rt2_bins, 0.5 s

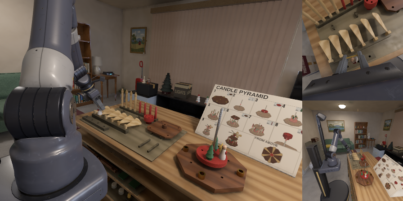R 409 297 991, 49 -9 -87, -18 -98 0, 33. Base. Camera -52 -377 1287, 77 57 -30, 61 -79 7

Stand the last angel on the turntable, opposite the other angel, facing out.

0 142 33 135 128 130 64 188 128 128 128
